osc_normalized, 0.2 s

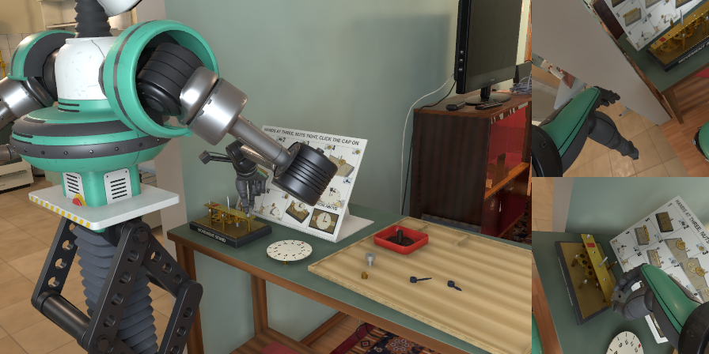R 401 24 922, 0 0 -100, 80 60 0, 15, tips 15 32 124, 25 61 126, 5 64 125, -10 41 57, -22 41 52. L 228 381 942, 0 1 -100, -100 0 0, 96, tips 15 12 123, 21 -106 124, 4 -106 125, -13 -107 122, -28 -104 102. Base. Camera -470 -890 1390, 69 66 -29, 68 -73 -5

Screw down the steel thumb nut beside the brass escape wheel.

[0.002, 0.003, 0.002, 0.008, -0.022, -0.653, 0.99, 0.000, 0.000, 0.000, 0.000, 0.000, 0.000, 0.000, 0.000, 0.000, 0.000, 0.000, 0.000, 0.000, 0.000, 0.000, 0.000, 0.000, 0.000, 0.000, 0.000, 0.000, -1.00, 0.000, 0.000, 0.000, 0.000, 0.000, 0.000, 0.000, 0.000, 0.000, 0.000, 0.000, 0.000, 0.000, 0.000, 0.000, 0.000, 0.000, 0.000]
